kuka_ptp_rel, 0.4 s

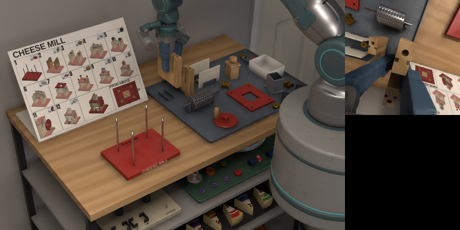R joints -14 52 87 0 40 11, 637 145 144, 1 0 -100, -5 100 0, 19. Torso joints 369. Base. Camera -759 1073 1165, 67 -46 -59, -56 -83 1

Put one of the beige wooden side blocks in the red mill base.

PTP_REL {A1 -3.29, A2 -6.56, A3 6.35, A4 0.10, A5 0.46, A6 2.73}
GRIP(9.9)
